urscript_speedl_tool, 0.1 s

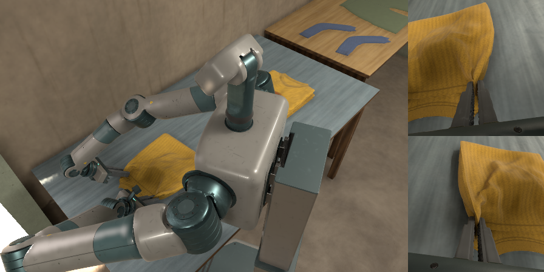R -378 1161 878, 58 71 39, 63 -9 -77, 7. L -239 1165 744, 40 70 59, 77 10 -63, 8. Base. Camera 1185, -2 73 68, 100 3 0

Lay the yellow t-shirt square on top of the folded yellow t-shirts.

speedl(in_tool([0.000, 0.000, 0.000, 0.00, 0.00, 0.00]), a=5) # right
rq_move(244) # right
speedl(in_tool([0.000, 0.000, 0.000, 0.00, 0.00, 0.00]), a=5) # left
rq_move(246) # left
set_base([0.000, 0.000, 0.00])
